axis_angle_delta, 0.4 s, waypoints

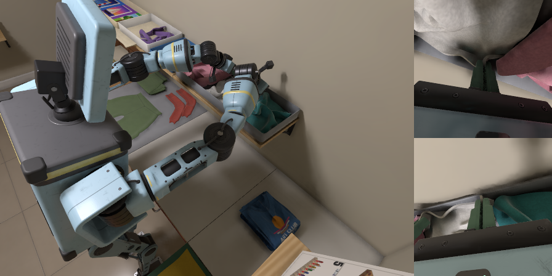R 766 -115 1193, 72 11 -69, 2 -99 -14, 3. L 759 40 1186, 72 -14 -68, 4 99 -17, 3. Base. Camera 9 -609 1831, 44 49 -75, 76 -64 3

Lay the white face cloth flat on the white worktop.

right position: -1.7 -0.4 3.7; rotation: -0.51 -0.21 0.84 2.2; gripper: 0.0
left position: -1.4 0.1 4.0; rotation: 0.90 -0.15 -0.41 2.5; gripper: 0.4
base: 0.0 0.0 0.0
